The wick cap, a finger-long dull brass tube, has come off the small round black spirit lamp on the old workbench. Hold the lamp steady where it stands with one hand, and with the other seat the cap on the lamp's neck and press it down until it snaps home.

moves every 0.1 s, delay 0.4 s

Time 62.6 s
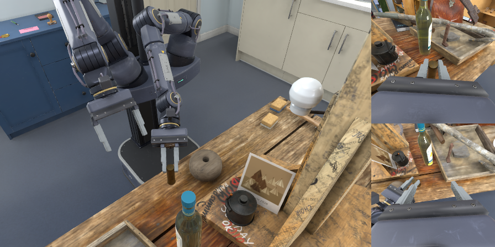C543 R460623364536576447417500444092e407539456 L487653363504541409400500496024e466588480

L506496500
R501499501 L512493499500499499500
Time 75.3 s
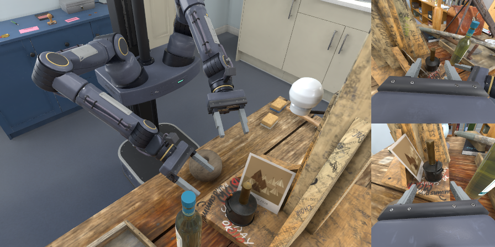C543 R513659358579544457452500412087e404594409 L533627375516540410402501483060e499560488

hold
L500499501
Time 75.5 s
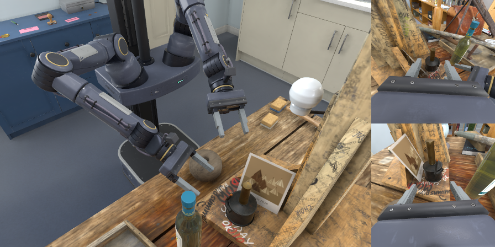C543 R513659358579544457452500412087e404594409 L533627375516540410401501483060e499560488

hold
hold
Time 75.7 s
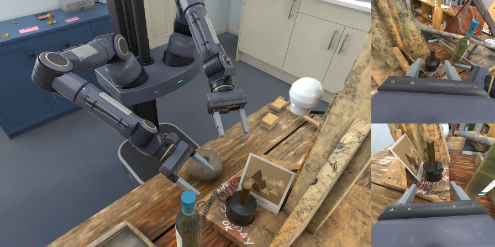C543 R513659358579544457452500412087e404594409 L533627375516540410401501483060e499560488

hold
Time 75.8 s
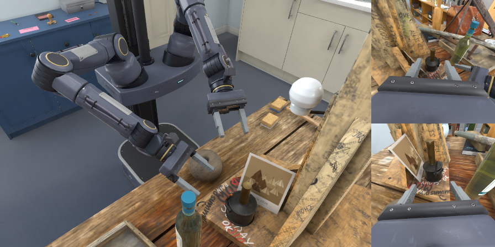C543 R513659358579544457452500412087e404594409 L533627375516540410401501483060e499560488

hold
hold
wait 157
done
